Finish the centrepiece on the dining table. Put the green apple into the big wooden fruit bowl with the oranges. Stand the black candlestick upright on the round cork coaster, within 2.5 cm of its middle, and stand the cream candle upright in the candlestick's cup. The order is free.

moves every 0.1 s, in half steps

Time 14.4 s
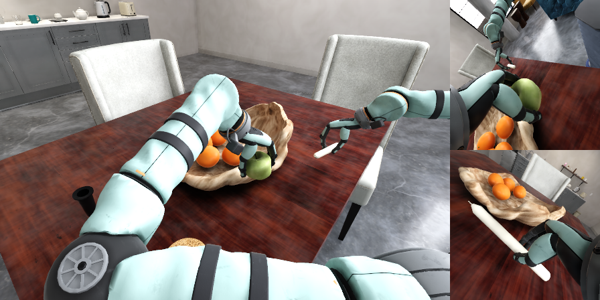C534 R584601403475595482428494569015t513522604i518550605m503550605e676551360 L521581356500600499413500451050t513495604i518429605m503435605e473557280

R496482479484506525500 L508444569498470499500e511450556
R494484478482506524500 L508470573501466498500
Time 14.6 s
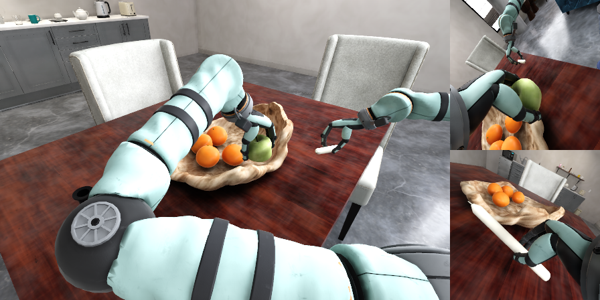C534 R583599401466591477431492571015t513522604i518550605m503550605e679554360 L521576364501600498419499441050t513495604i518429605m503435605e475550286

R494482478481506526500 L508488573502464497500
R494484478481506526500 L510494573502464497500i499510499m500506499
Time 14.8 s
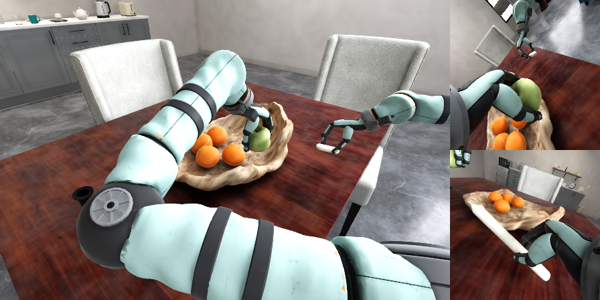C534 R581598398457585471433491574015t513522604i518550605m503550605e681557360 L522575372502600498428500430050t513495604i518429605m503435605e476552292

R495484476482506524500 L510494573501464498500
R494484475482506524500 L510496573501464498500
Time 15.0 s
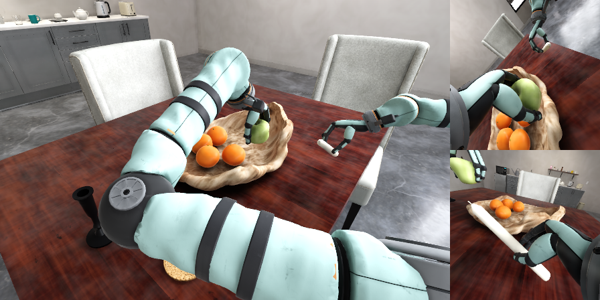C534 R580596396449579466436490576015t513522604i518550605m503550605e684559359 L522575381503600498439500421050t513495604i517429605m503435605e477554299

R495482476481506526500 L512498571501466498500
R494482478481504526500 L510498573501466498500
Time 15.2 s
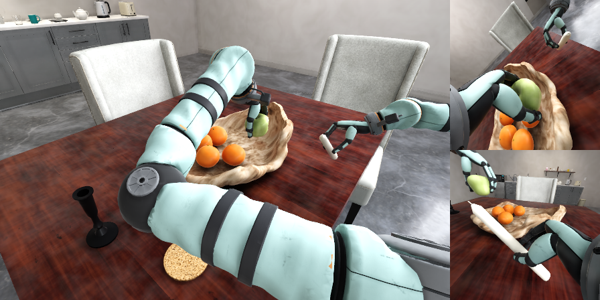C534 R579594394440571462438490578015t513522604i518550605m503550605e686563358 L523575389505600498449500414050t513495604i517429605m503435605e480556306

R494484478484506525500 L510496573501464498500
R492482477484506525500 L510498573500464500500
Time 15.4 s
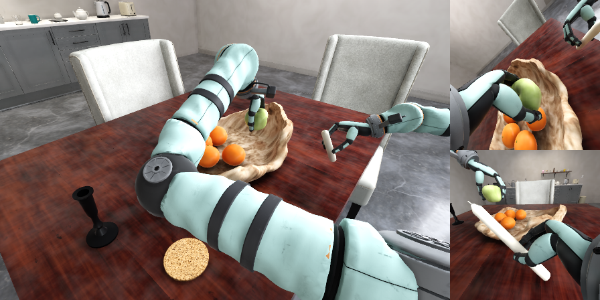C534 R578592392433563459441490580015t513522604i518550605m503550605e687566357 L524575397506600498462500408050t513495604i517429605m503435605e483556312

R495482476481506526500 L513500572500464500500
R494484475481506526500 L514500571501464498500
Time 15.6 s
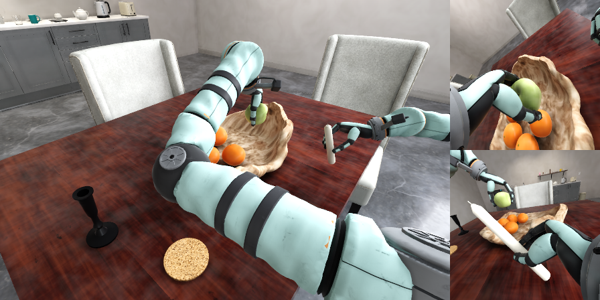C534 R577590389427553457444490582015t513522604i518550605m503550605e689570356 L525575405507600498475500403050t513495604i517429605m503435605e487557319

R494484475481506526500 L514504571503464500500
R492484477484506525500 L514512571502466501500
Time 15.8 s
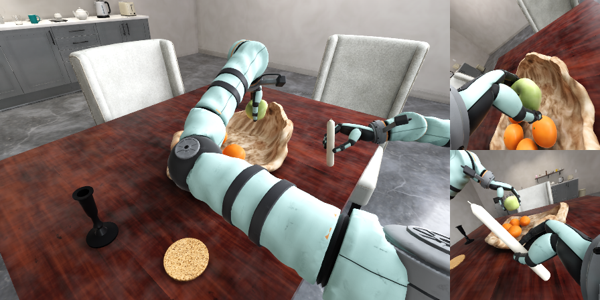C534 R576589387421542455447491584015t513522604i518550605m503550605e690574355 L526576413508600499488500401050t513495604i517429605m503435605e492557325

R491486476484506525500 L517528568500468500500
R491484476481506526500 L516556559501472498500
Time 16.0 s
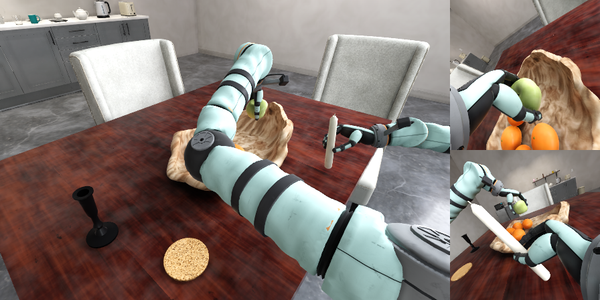C534 R575587385417532454450492586015t513522604i518550605m503550605e690578354 L527580421509600499500499400050t513495604i517429605m503435605e497558331

R491484476481504526500 L511578546503480500500
R489484474482506524500 L507592528502488501500
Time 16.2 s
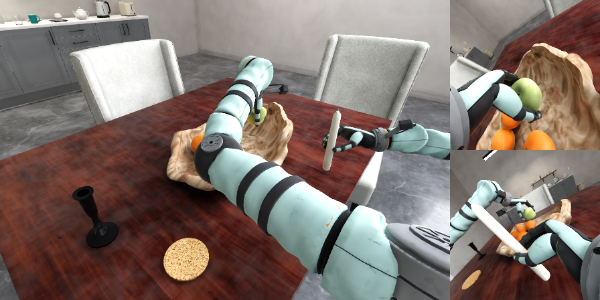C534 R574585382413520454452494588015t513522604i518550605m503550605e690582353 L528590426509600499506499400047t513493604i517430605m503436605e500561334

R489486474482506524500 L505598514
R491484476485504524500t501510498i500495499m501495498 L502596507
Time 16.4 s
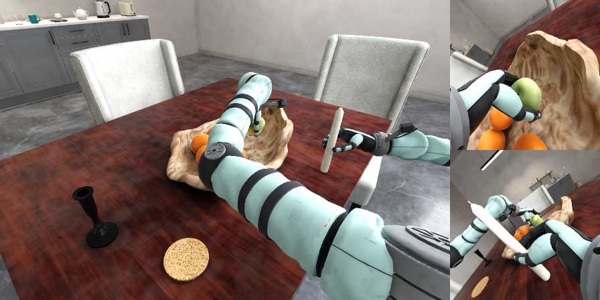C534 R572584380411509455454496589015t513522604i518550605m503550605e690585351 L528601427509600499508499400047t513493604i517430605m503436605e502567334

R491486478488504519500 L502580501
R495490484490504513500 L503556500
